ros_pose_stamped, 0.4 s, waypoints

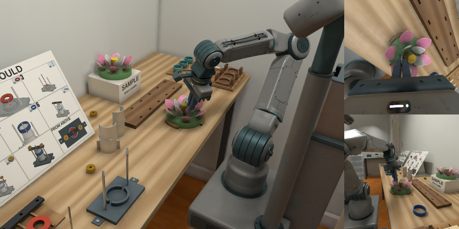R 303 -5 77, 23 -14 -96, 82 -51 27, 4. Camera -120 901 649, 41 -75 -52, -86 -51 6
pose: {position: {x: 0.3028, y: -0.0050, z: 0.0775}, orientation: {x: 0.866, y: 0.480, z: 0.069, w: 0.120}}
gripper: {position: 0.0039}

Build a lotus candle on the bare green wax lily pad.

pose: {position: {x: 0.3041, y: -0.0047, z: 0.0707}, orientation: {x: 0.866, y: 0.480, z: 0.069, w: 0.120}}
gripper: {position: 0.0049}
